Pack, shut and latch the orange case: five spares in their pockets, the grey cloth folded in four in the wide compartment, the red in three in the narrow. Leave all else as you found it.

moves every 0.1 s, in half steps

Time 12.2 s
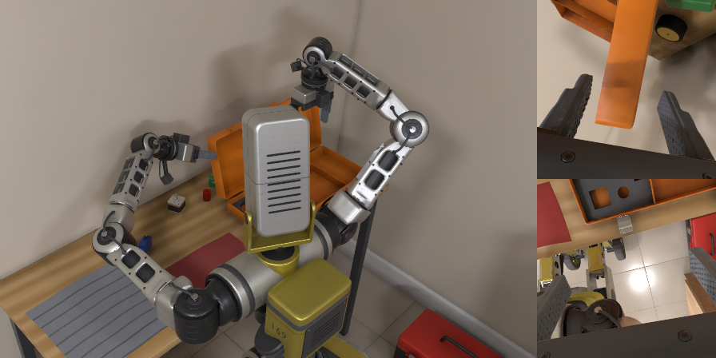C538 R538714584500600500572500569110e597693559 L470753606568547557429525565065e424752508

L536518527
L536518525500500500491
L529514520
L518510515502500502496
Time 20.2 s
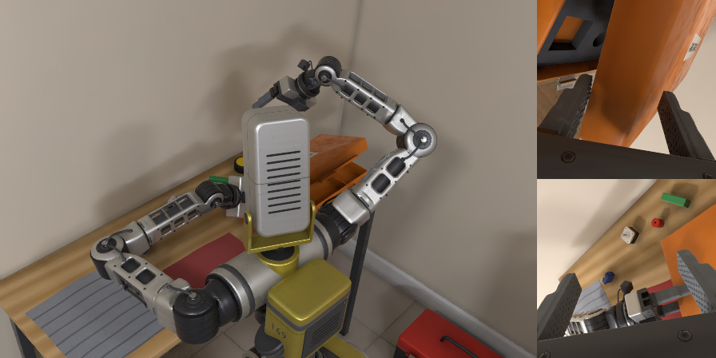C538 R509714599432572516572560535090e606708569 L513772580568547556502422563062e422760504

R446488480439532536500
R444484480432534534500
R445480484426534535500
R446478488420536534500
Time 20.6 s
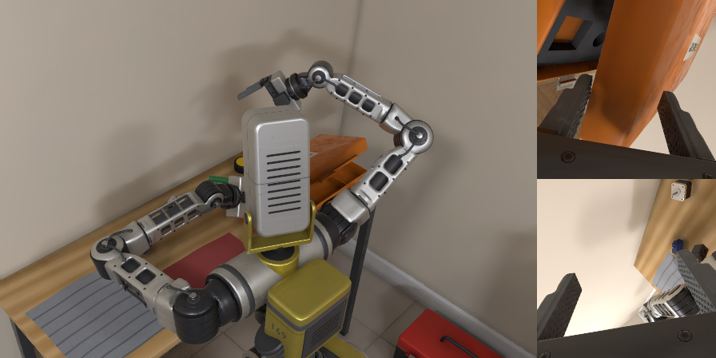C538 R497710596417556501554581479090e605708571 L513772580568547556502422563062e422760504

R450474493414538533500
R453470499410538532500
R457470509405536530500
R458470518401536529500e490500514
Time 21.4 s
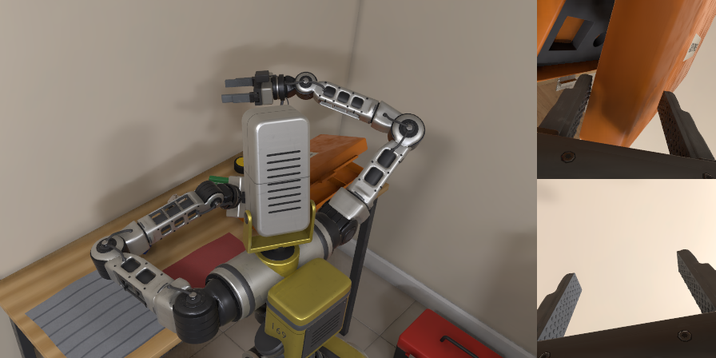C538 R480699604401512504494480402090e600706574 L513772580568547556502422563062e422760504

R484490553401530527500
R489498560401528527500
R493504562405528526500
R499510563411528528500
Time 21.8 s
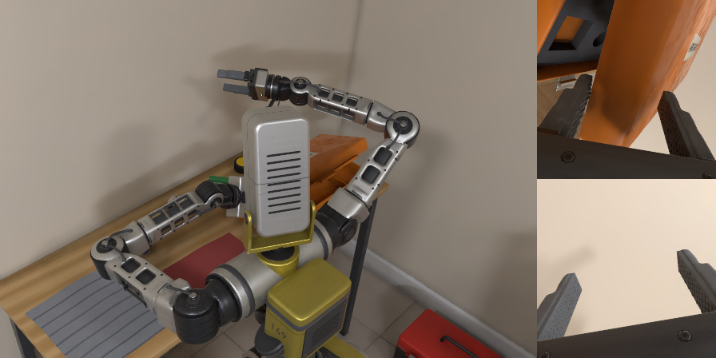C538 R478698617402500521488419443090e598706576 L513772580568547556502422563062e422760504

R503518560415528527500
R507522558421526526500
R508526553429524525500
R510528551435524526500e495504509
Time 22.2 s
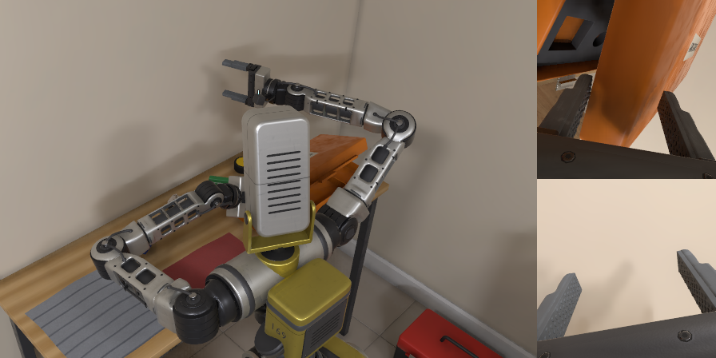C538 R480704630408499540501400499090e596707578 L513772580568547556502422563062e422760504

R511528545441524523500
R512526537449520522500
R513526532456518519500
R512524528464516516500
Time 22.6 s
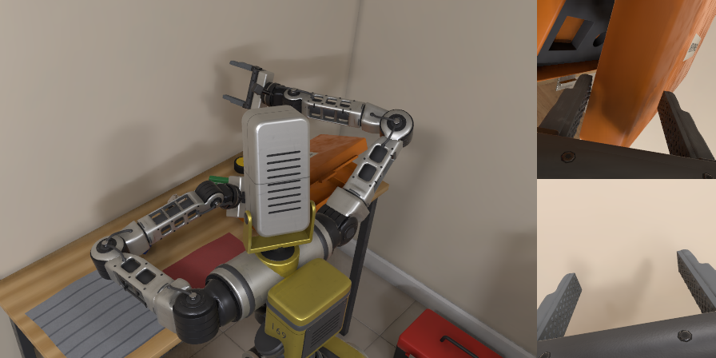C538 R482709638415502553519408534090e595707580 L513772580568547556502422563062e422760504

R509520523472512512500
R507516517479510509500
R506510511487508506500
hold
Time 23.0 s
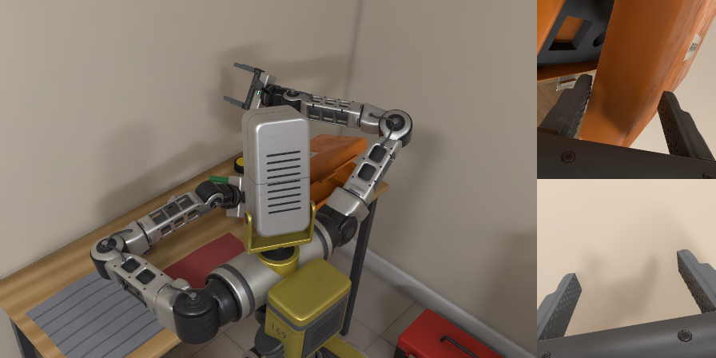C538 R484712641419505559527415544090e595708581 L513772580568547556502422563062e422760504

R500502500498500500500
hold
hold
R502504502495502497500
R505512503491504491500
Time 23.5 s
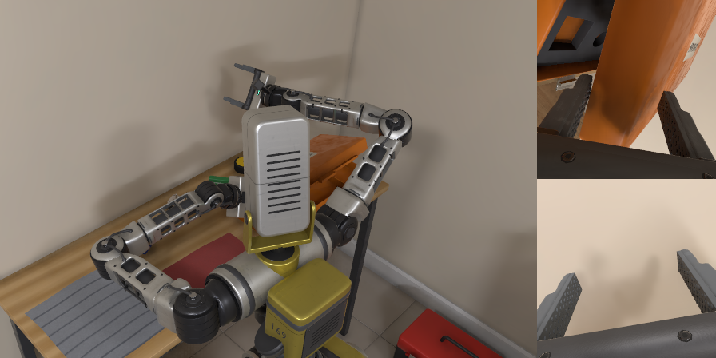C538 R484713641419507559526415546090e594707580 L513772580568547556502422563062e422760504

R507518505486506488500
R507520507482506487500
R505512503486504490500
Re495490493
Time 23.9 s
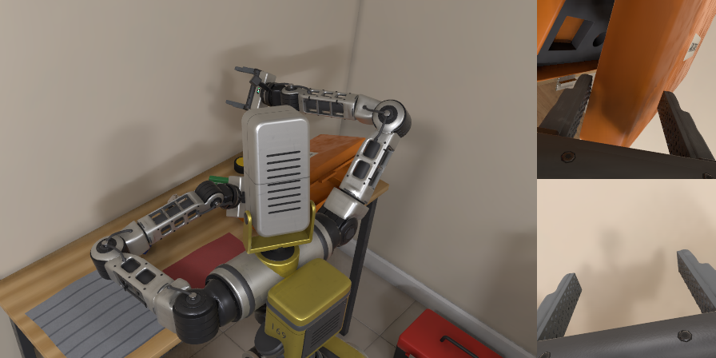C538 R485716642423520560521419554090e588695571 L513772580568547556502422563062e422760504

R502502502e513520516
Re518528524
Re518534526
Re519542532
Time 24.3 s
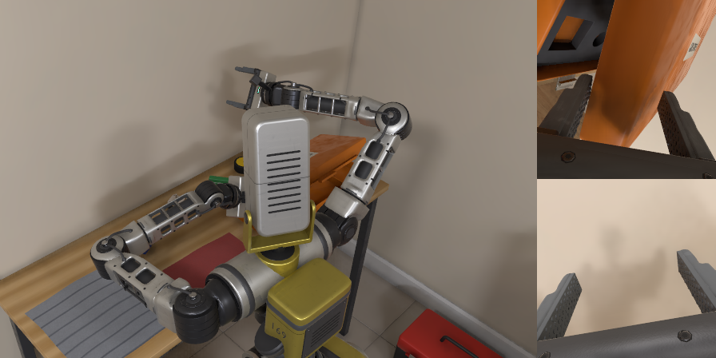C538 R485717642423520560521419554090e591700576 L513772580568547556502422563062e422760504

Re518550536
R502508502495502495500e507526519
R507520505484506486500e491490497
R511526506477510481500
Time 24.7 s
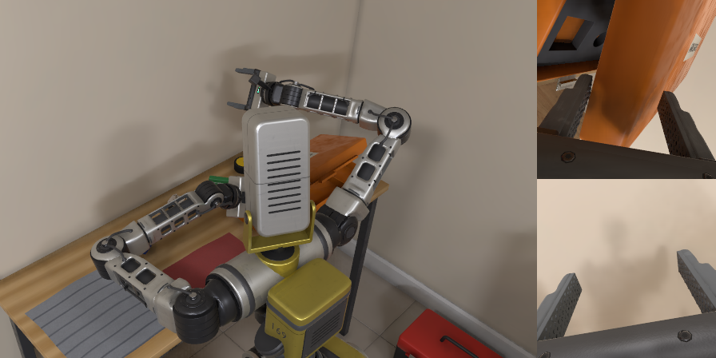C538 R486718642424524560519420557090e593705579 L513772580568547556502422563062e422760504

R513530508475510480500
R513534508472510478503
R513532506472510478500
R513532504473510480496
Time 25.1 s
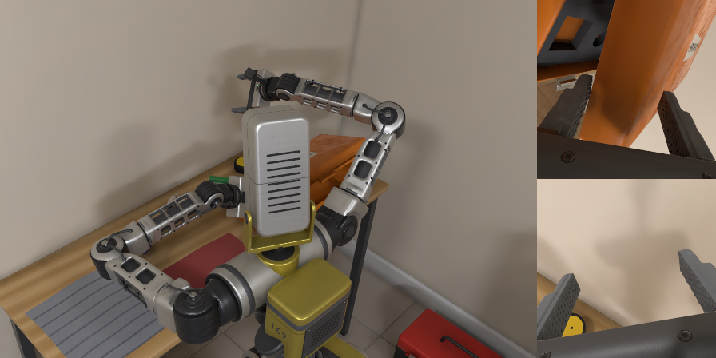C538 R489726644436550558511432572093e588701579 L513772580568547556502422563062e422760504

R513530504475508480500
R513530504474508478500
R513530506472510478500
R513530506473510480500
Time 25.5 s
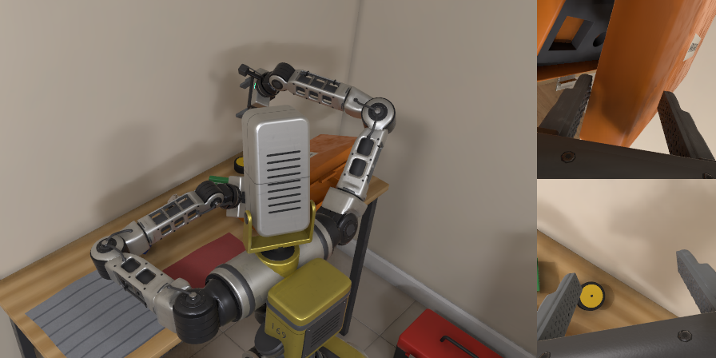C538 R491731645448568551507444583089e581700581 L513772580568547556502422563062e422760504

R515530504475510480500
R515528504474510478503e460502516
R515528504474510478500e459510524
R515528504475510480500e459514526
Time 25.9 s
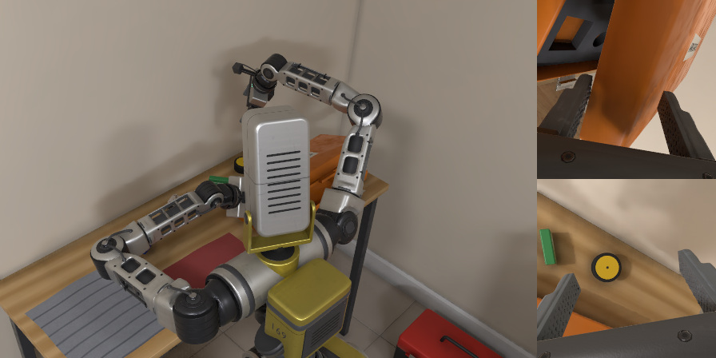C538 R495739646465586537506463593092e573700585 L513772580568547556502422563062e422760504

R517526504475510480495e457516525
R516526502472510478500e453518523
R514526502472510478500e449520524
R514526502475510480500
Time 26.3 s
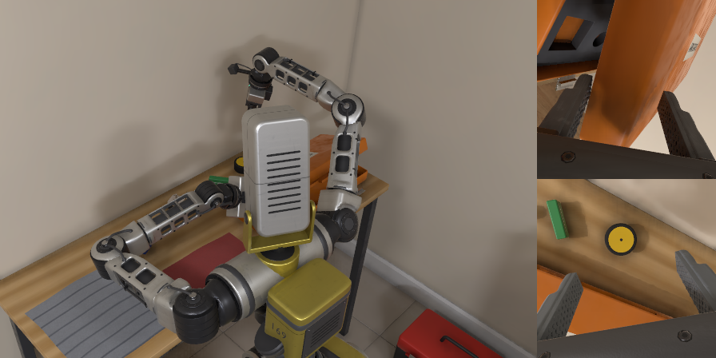C538 R498744646482596520509481598087e563704590 L513772580568547556502422563062e422760504

R514526502475510480500e447526522
R510532502477508479500
R507544505479506481500
R499558508486506488500
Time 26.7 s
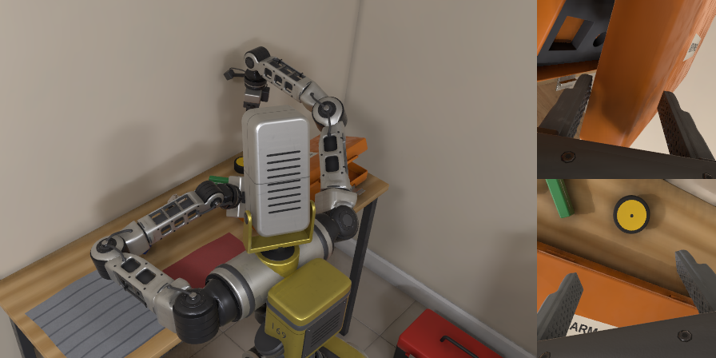C538 R501751647498600503513498599087e551710595 L513772580568547556502422563062e422760504

R492576515493504495500
R488584516
R486582516
R488568514
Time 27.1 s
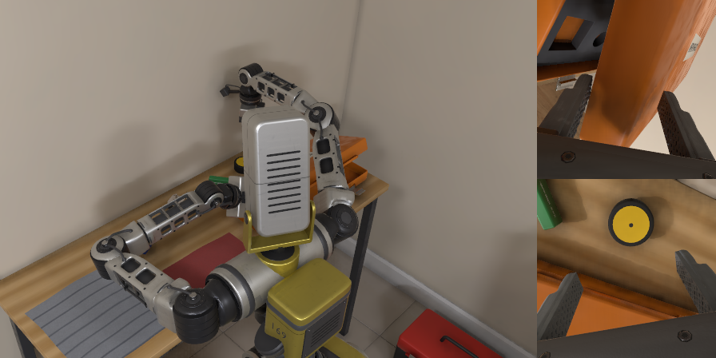C538 R499766650500600499515501599087e548717598 L513772580568547556502422563062e422760504

R491550509
R495530505
R496514503
hold
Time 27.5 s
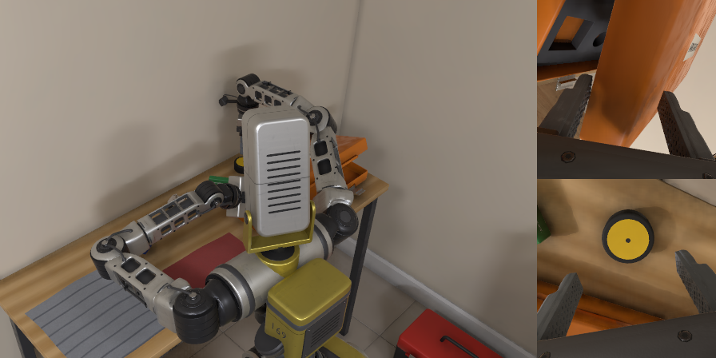C538 R497776652500600500515500599087e547720600 L513772580568547556502422563062e422760504

hold
hold
R500512500
R500526500500500500503
R498544500
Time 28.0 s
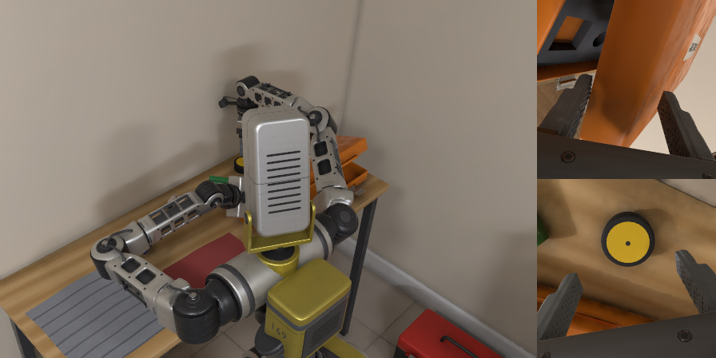C538 R497779652500600500515500599090e547721600 L513772580568547556502422563062e422760504

R496556501500500500494
R496560501
R496558501
R496546501
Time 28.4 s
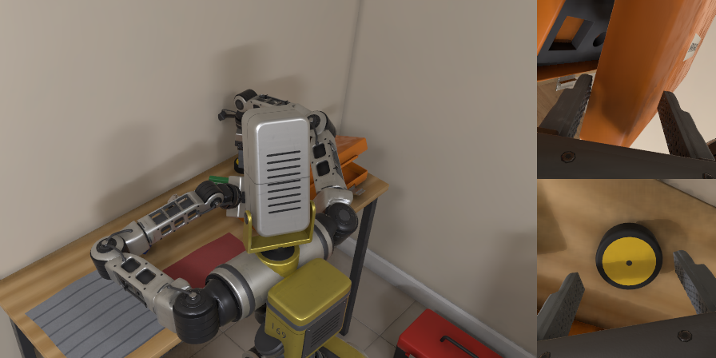C538 R496791652500600500515500599084e547726602 L513772580568547556502422563062e422760504

R498532500
R500516500
hold
R498500500
hold
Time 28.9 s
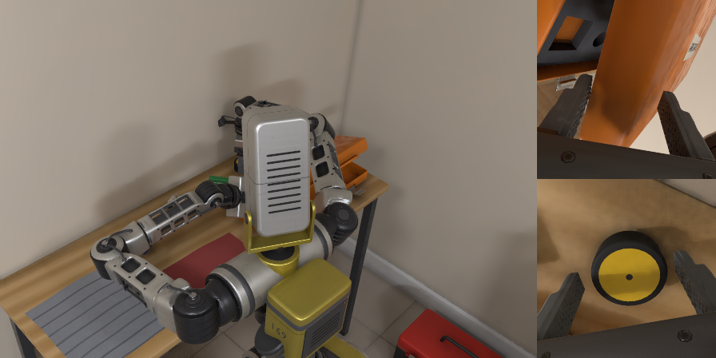C538 R496796652500600500515500599084e546728602 L513772580568547556502422563062e422760504

R500500500500498500495
hold
R500502502500500500495
hold
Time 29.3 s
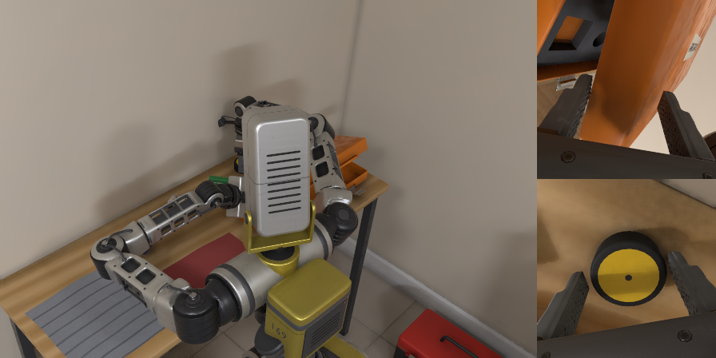C538 R496796652500600500514500599075e546728602 L513772580568547556502422563062e422760504

R500500500500500500495
hold
R500500500500500500495
hold
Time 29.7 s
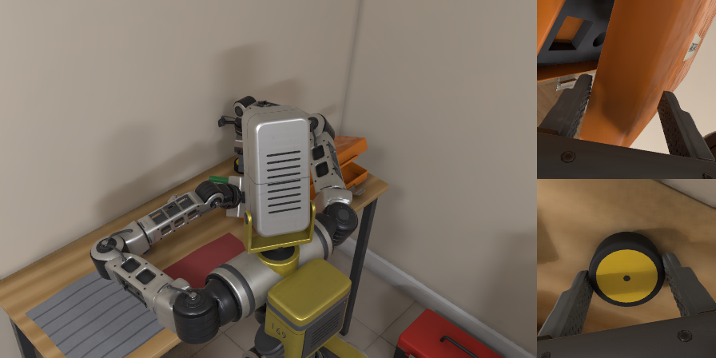C538 R496796652500600500514500599065e546728602 L513772580568547556502422563062e422760504

R500500500500500500495
hold
R500498500
R502488500500500500495 L502498502
R502474500500500500495 L503498504
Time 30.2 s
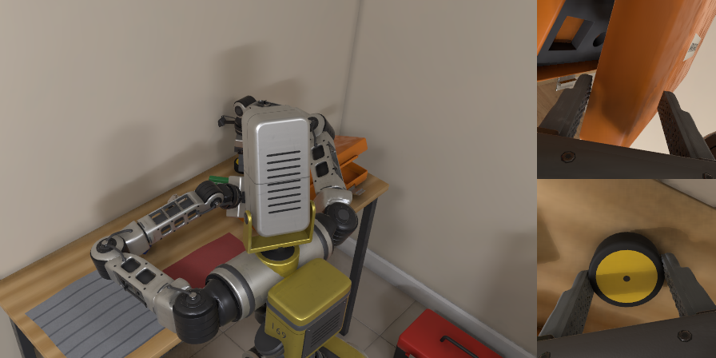C538 R496795652500600500514500599063e547727602 L513772580568547556502422563062e422760504

R502460500500500500504
R502450498 L502498502
R502442498
R502438498
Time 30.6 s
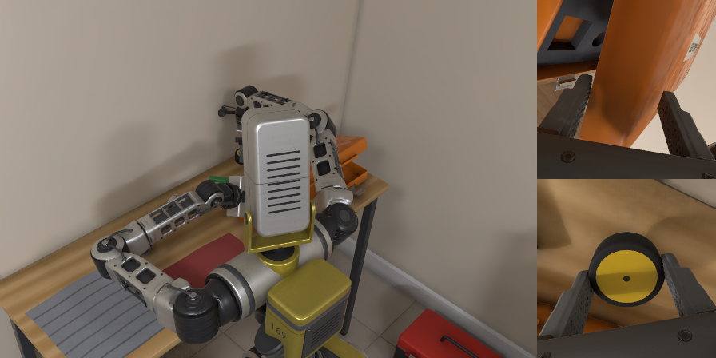C538 R496786652500600500514500599063e547723601 L513772581568547556502422563062e422760504

R503436493
R508434489500500502500
R511426482501500504500
R515418478501500506500 L502498502
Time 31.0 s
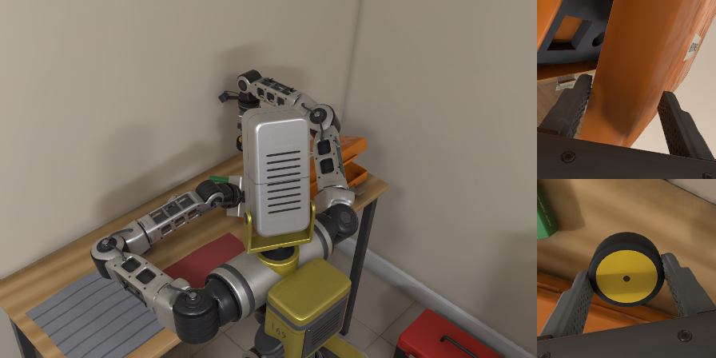C538 R498770649498600500514500599063e550717599 L514772581568547556502422563062e422760504

R518414473501500508500 L499494504497496496500
R522414468501500508500 L495486507493492493503
R525418466501500508500 L490478512486490488500
R525422464499500508500 L486474516482488485494
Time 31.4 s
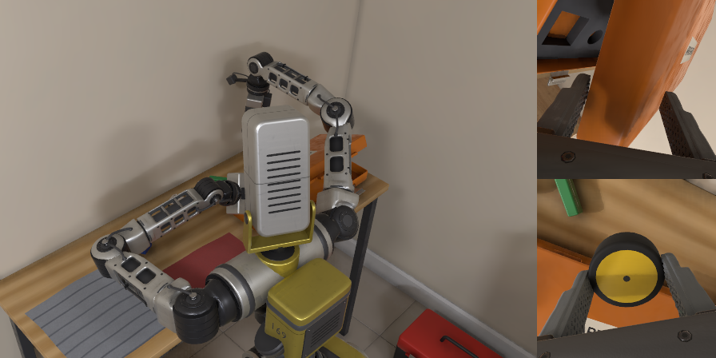C538 R502751643492600502514499599063e559709594 L512769582568547556495426567066e422759504

R525430462500500510500 L481472519479486483500
R525438462501500510500 L479472521477484481500
R528444459501500508500 L475472524477482479500
R530450457499500508500 L475474524477482479497
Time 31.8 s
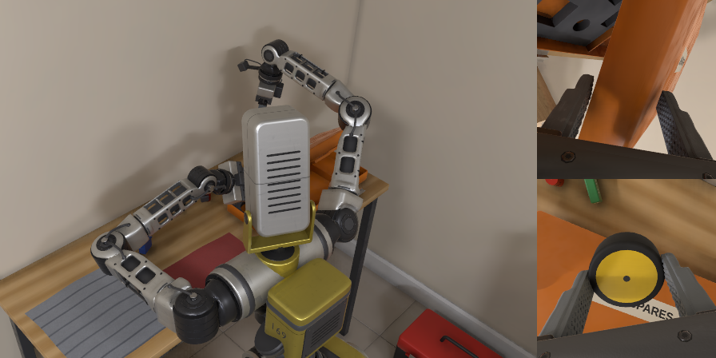C538 R508737634485599503514499599063e570705590 L508763586568547556478440577060e422757505

R533454451500500510500 L474476526477484481500
R536456446502500512500 L474478528479484481500
R536460444502500512500 L474482528479484481500
R536468444500500510500 L472484527477484481496
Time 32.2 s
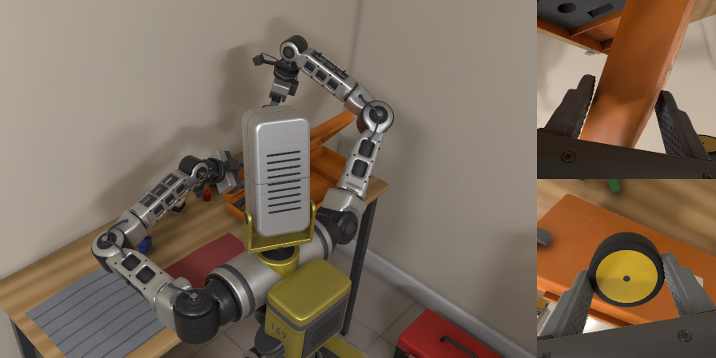C538 R515727622477597504514499599063e583705586 L502758591568547556461458582057e423756506

R534478446499500506500 L470486529479484483500
R531484449501498504500 L470488529479484483500
R525494452 L470490529479484483500
R521504454 L472494527479486483497
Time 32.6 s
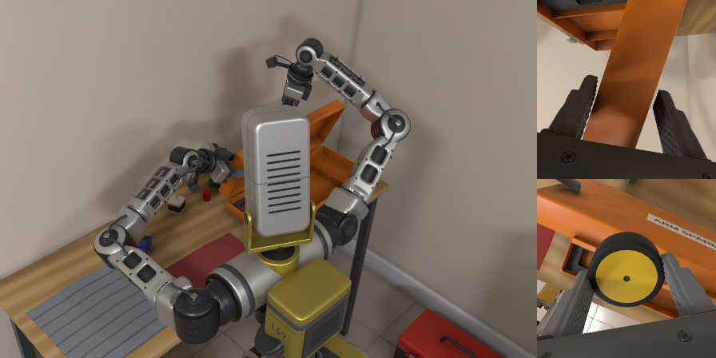C538 R522724611473596505514499599063e593709583 L495756597568547556447478582053e424754507

R519512455498500498500 L472496527479486483500
R517516455 L470498529481486483500
R514522457500500498500 L470500529482486485500
R508526460499500496500 L470502529482486485496
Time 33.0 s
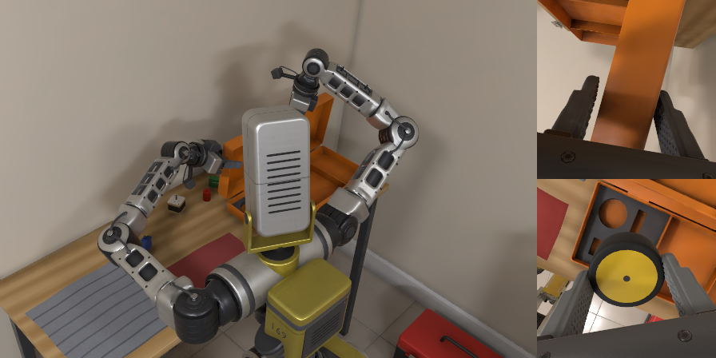C538 R526728601474596505514499599063e598713582 L489755604568547556437497578050e426754509

R501526465497500496500 L470504527482486485500
R496530472497500496500 L470508527482486485500
R489540481499500494500 L473510524482488485500
R484550488499500492500 L477510522484490486500
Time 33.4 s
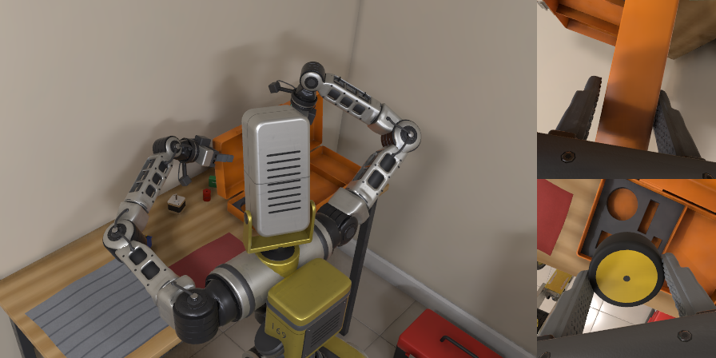C538 R525735595477597504514499599063e600715582 L482757610568547556431516570046e429753512

R477564493499500490500 L482508517488492490500
R473578496498500488500 L486506512491494493500
R471586496498500488500
R469586497498500488500 L498500502
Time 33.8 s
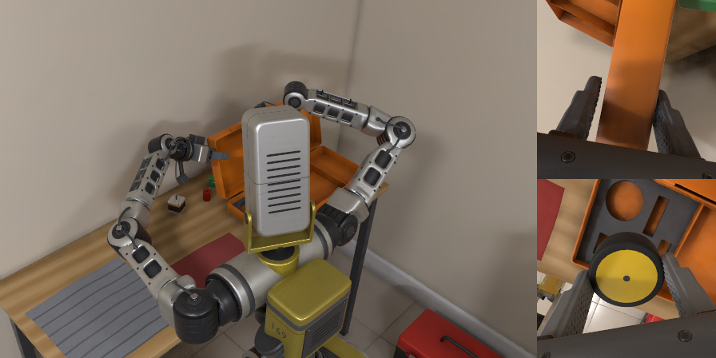C538 R519751594486599502514500599063e596714584 L479758612568547556429525566046e431753513

R471580498498500488500
R474572502499500490500
R476564504499500492500
R477558506499500494500
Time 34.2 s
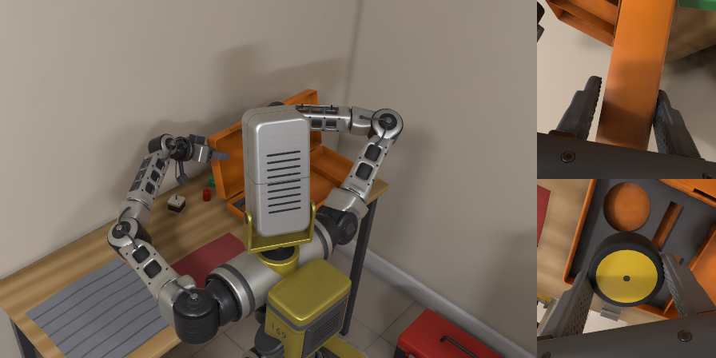C538 R514766594494600501514500599063e588711587 L479758612568547556429525566046e431753513

R475554508499500494500e462498518
R473552510499500494500
R473548510499500496500
R475542510500500498500
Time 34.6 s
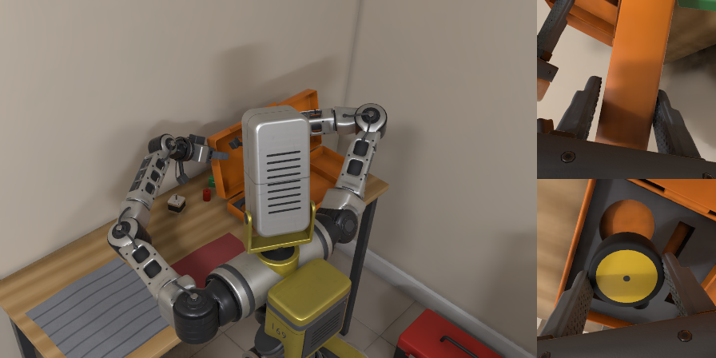C538 R508778596499600500514500599063e579711591 L479758612568547556429525566046e431753513

R483532509500500498500
R489520506
R492508503
hold
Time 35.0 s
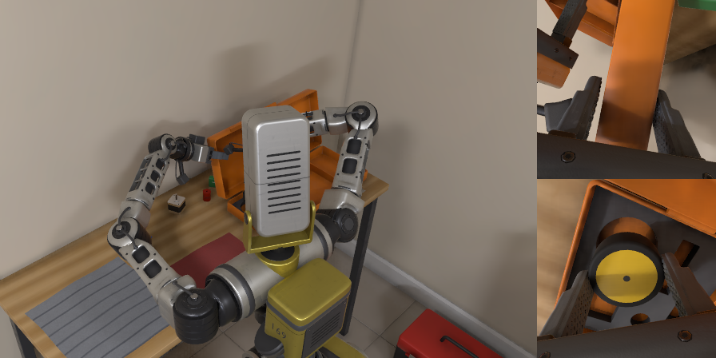C538 R505784597500600500514500599063e574711593 L479758612568547556429525566046e431753513

R500500500
hold
hold
R500504500
R498510500
